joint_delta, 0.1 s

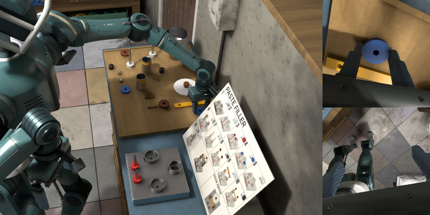R joints 118 70 -83 125 -62 110 -119, 310 -280 389, 0 0 -100, 0 -100 0, 110. L joints 75 49 -102 55 95 -65 -46, 532 444 29, 0 1 -100, -79 -62 0, 42. Torso joints 488. Base. Camera 695 -754 1227, -19 68 -71, 95 30 3

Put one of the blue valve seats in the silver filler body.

L502502500503499498502490
